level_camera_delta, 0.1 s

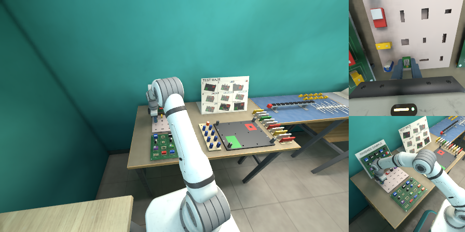R -149 640 668, 0 100 0, 11 0 -99, 19. Camera 1470, 0 67 75, 100 0 0

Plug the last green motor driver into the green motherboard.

R501484500500500500481
